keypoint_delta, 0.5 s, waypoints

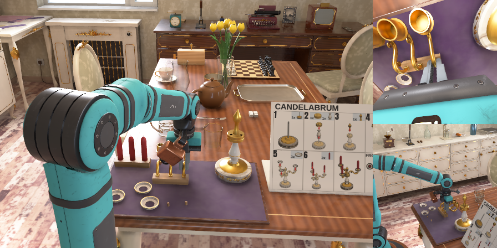R -6 660 967, 0 100 0, 100 0 -6, 10. Camera 730, 0 46 89, 100 0 0

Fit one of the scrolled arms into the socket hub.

R501462500510500500491500502
